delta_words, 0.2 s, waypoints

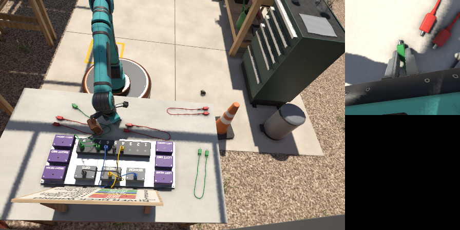R -163 1033 573, 17 98 12, 57 0 -82, 13. Camera 1889, 12 85 52, 99 -14 0

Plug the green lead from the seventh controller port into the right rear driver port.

R left 9 up 34 near 12 tipnear 2 ccw 4 tipleft 3 close 12
